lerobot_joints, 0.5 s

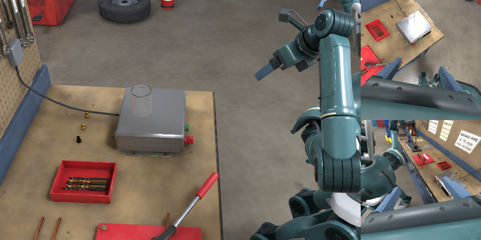R joints 102 37 -46 81 -39 94 -50, 382 -102 474, -24 85 -46, 87 40 29, 110. L joints 44 130 25 116 -37 97 32, 207 291 446, 58 -4 -81, -9 -100 -1, 96. Torso joints 372. Camera -229 1051 980, 54 -54 -65, -68 -73 3
{"right_j1.pos": 101.8, "right_j2.pos": 37.2, "right_j3.pos": -45.7, "right_j4.pos": 80.8, "right_j5.pos": -38.7, "right_j6.pos": 93.6, "right_j7.pos": -49.6, "right_grip.pos": 100, "left_j1.pos": 44.3, "left_j2.pos": 129.5, "left_j3.pos": 25.2, "left_j4.pos": 115.8, "left_j5.pos": -37.0, "left_j6.pos": 96.8, "left_j7.pos": 31.9, "left_grip.pos": 88, "t1.pos": 371.6}

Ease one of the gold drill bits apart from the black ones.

{"right_j1.pos": 101.8, "right_j2.pos": 37.2, "right_j3.pos": -45.7, "right_j4.pos": 80.9, "right_j5.pos": -38.7, "right_j6.pos": 93.6, "right_j7.pos": -49.6, "right_grip.pos": 100, "left_j1.pos": 47.8, "left_j2.pos": 119.5, "left_j3.pos": 9.2, "left_j4.pos": 120.3, "left_j5.pos": -57.6, "left_j6.pos": 93.7, "left_j7.pos": 33.5, "left_grip.pos": 70, "t1.pos": 371.6}
